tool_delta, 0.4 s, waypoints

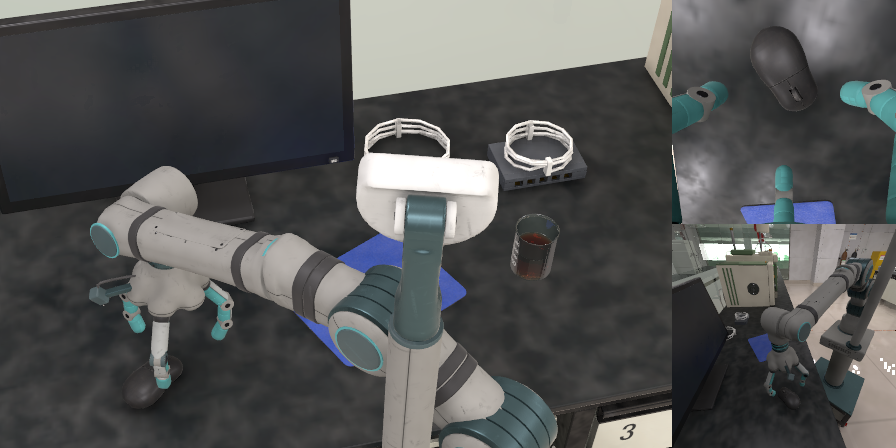R -249 1379 1055, -3 99 -11, 9 11 99, 124, tips 0 -71 178, 62 36 178, -62 36 178. Camera 2312, 0 73 69, 100 0 0

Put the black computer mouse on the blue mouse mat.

R526476505500501500501t500500500i500500500m500500500
